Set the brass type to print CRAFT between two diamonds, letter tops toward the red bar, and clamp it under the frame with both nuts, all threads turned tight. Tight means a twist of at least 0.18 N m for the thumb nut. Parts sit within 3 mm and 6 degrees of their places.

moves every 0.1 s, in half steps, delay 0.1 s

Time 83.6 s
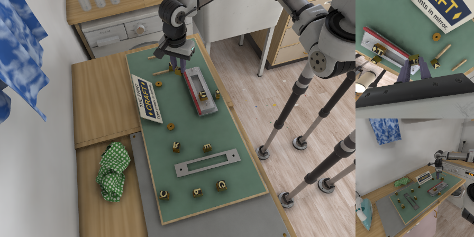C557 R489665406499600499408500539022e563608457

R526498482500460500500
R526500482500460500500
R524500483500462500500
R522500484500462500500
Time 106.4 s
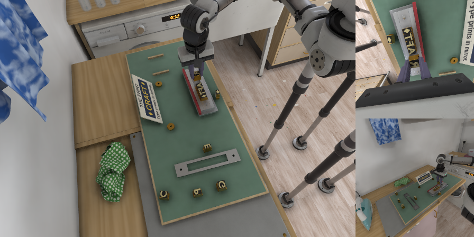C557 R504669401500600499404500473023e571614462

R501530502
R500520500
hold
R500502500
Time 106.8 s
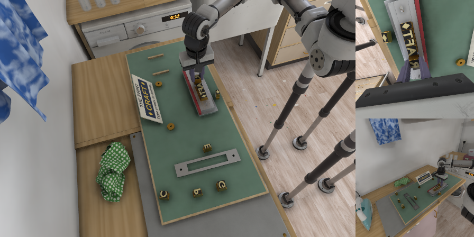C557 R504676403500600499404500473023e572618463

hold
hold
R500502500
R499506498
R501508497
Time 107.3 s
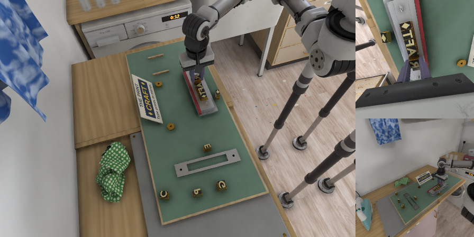C557 R504676403500600499404500473023e572618463

R502508499
R502508499
R501510497
R501508496
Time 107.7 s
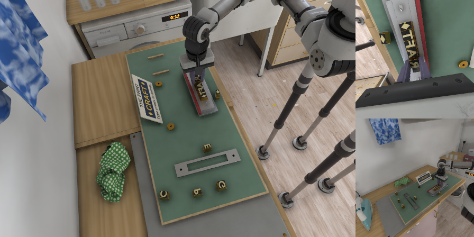C557 R504678402500600499404500473023e572619463

R502506495
hold
hold
R501500497
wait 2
R501502496
hold
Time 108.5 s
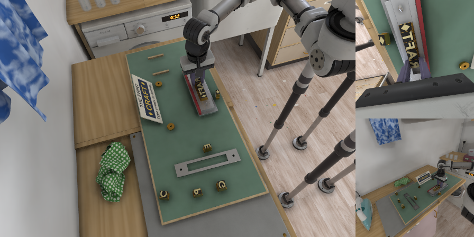C557 R505679402500600499404500473023e572619463

R501504496
hold
hold
hold
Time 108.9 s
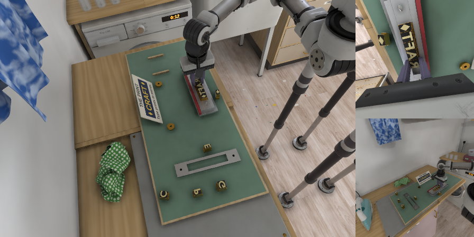C557 R505680402500600500404500473023e572620463

R502502495498500501514
R502502495498500501510
hold
hold
hold
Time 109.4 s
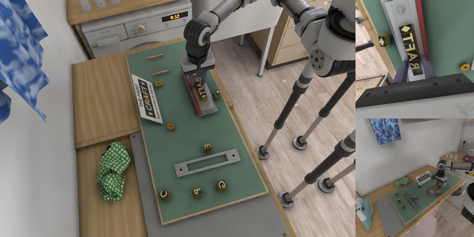C557 R505680401500600499404499473036e572620463

hold
hold
hold
R500488500
R500472500
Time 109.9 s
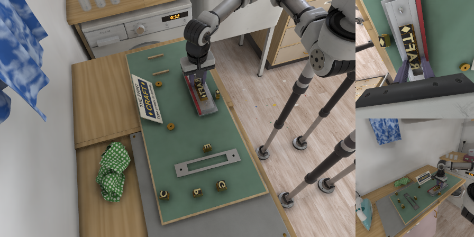C557 R505680401500600499404499473033e572620463

R499452498
R497442491
R490446467
R483460440500504500500
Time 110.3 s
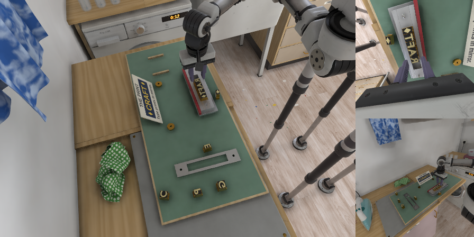C557 R504670400500600499404499473033e571616462

R477480419501508497500
R473496412499510498505
R473504408500510500500
R473502408501510502500
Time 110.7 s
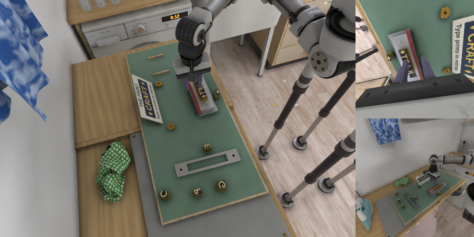C557 R499667383501600499402500478033e558611455

R475498407500510500500
R475496407498512501500
R473498408498512501500
R473502406500510500500
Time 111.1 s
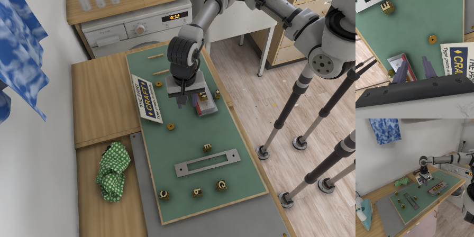C557 R494666364500600499401500486038e542609444

R473506406500510500500
R473506406501510502500
R475504405499512503500
R474502403498512501500
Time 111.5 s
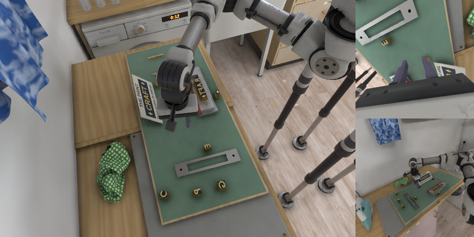C557 R488667345500600500400500494038e529607428

R476500402498510501500
R477498404500510500500
R478500404501510502500
R478502404501510502500
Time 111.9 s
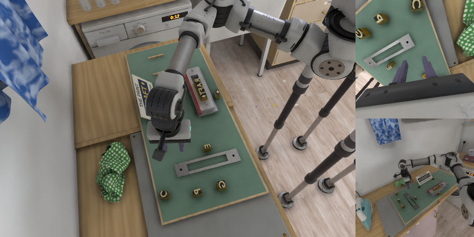C557 R483667325501600499400501502038e519607411

R477502404498510501500
R473502408498510501500
R475506411499508503500
R481516422501504502500
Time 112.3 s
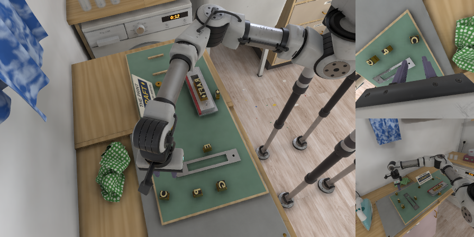C557 R478668306500600499400500509038e513608392

R488536447
R493552475
R495556493498500501500
R497548497
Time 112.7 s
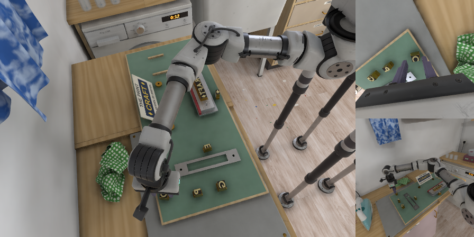C557 R476676296500600500400500510038e511612379

R499536498
R500524500
R501512502
hold
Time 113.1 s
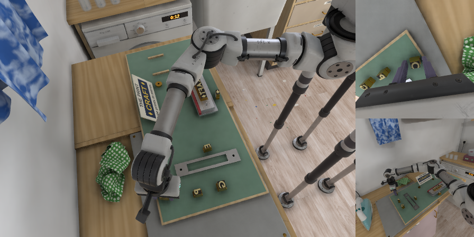C557 R475682296500600499400500510038e511616379

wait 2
R498500501500500500496
hold
R500500500
hold
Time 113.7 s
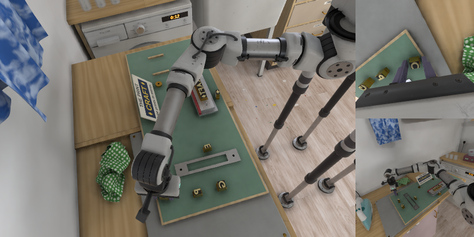C557 R475683296500600499400500510034e511617379

R500500500500500500496
hold
R500500500500500500496
hold
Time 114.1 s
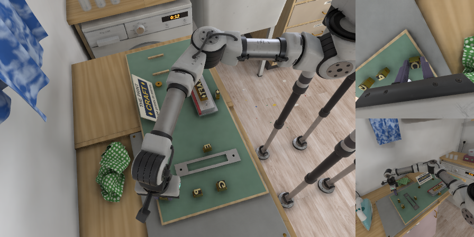C557 R475683296500600499400500510026e511617379

R500500500500500500496
hold
R500500500500500500496
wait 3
R500486500
R500468500
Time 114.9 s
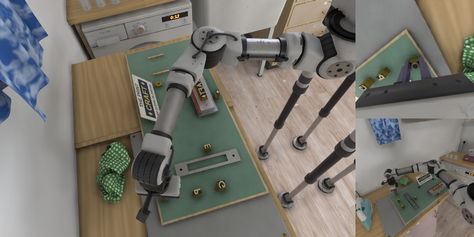C557 R475683296500600499400500510023e511617379

R499448498
R501436502
R504432518500502500500
R508438535500506500500
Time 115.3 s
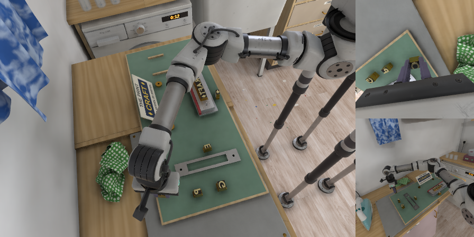C557 R475674296500600499400500510023e511612379

R510460547500518500500
R512484547500530500500
R510500545502538499500
R510502545501540497500
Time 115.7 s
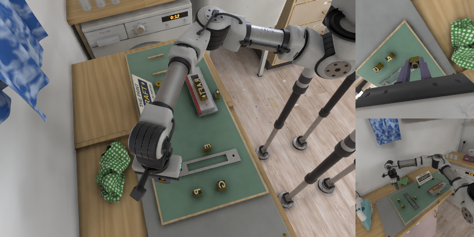C557 R477665304499600499402499522023e513607388

R512500545499540498500
R511498543500540500500
R511498543500540500500
R511498543500540500500
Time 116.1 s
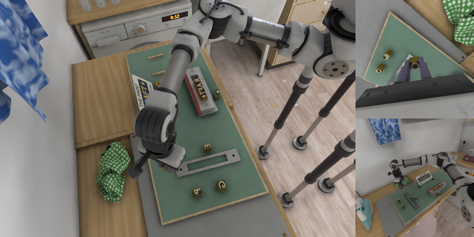C557 R480665313499600499412500548023e515604397

R511500543500538500500
R509500543502538499500
R510500545502540499500
R508498546500540500500
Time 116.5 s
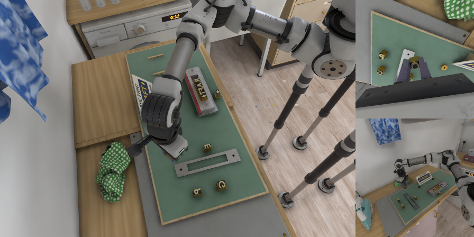C557 R482665322499600499429500571023e519602405

R508498546500540500500
R508498546499540498500
R512500545500540500500e520494539
R514500544500538500500
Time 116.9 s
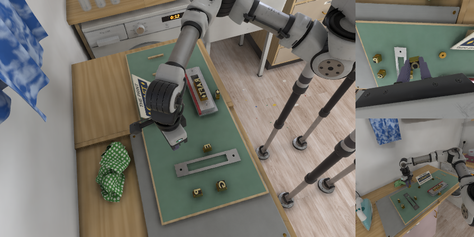C557 R483665332499600500453500588023e523599413

R512500545500538500500e517516543
R510500545500540500500e517522543
R510500545500540500500
R512498545502540499500
